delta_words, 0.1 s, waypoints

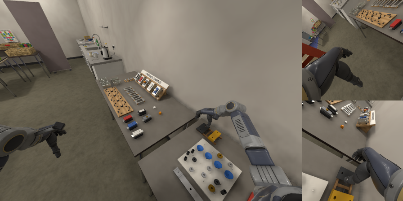R 368 561 481, 0 100 -1, -51 0 86, 76, tips 15 1 124, 21 92 125, 4 92 125, -12 93 122, -28 94 107. L -413 434 245, 0 100 0, 45 0 -89, 96, tips 15 12 123, 21 -106 124, 4 -106 125, -13 -107 122, -28 -104 102. Base. Camera 678, 0 61 79, 100 0 0

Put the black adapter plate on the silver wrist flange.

R right 36 down 44 away 10 ccw 3 open 1t500500499m500500500r500500500l500500501 L right 0 tipaway 0 B500500500
